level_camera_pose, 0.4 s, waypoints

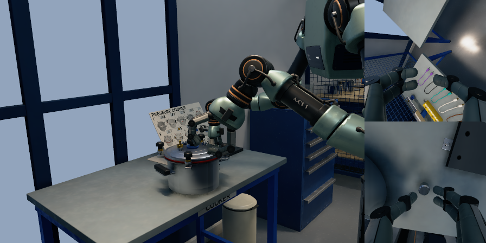R 140 480 1504, 0 100 0, 48 0 87, 29, tips 0 -24 145, 12 22 146, -12 23 147. L 41 237 791, -57 81 12, 80 58 -16, 25, tips 0 22 130, 12 -20 131, -12 -20 130. Base. Camera 556, -1 20 98, 100 4 0
R535620626500600500548500587029t500500500i500500500m500500500 L510559448443581512580558484025t500500500i500500500m500500500 B500500500

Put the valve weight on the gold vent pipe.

R537633624500600500548500588029i500501500 Lt500501500
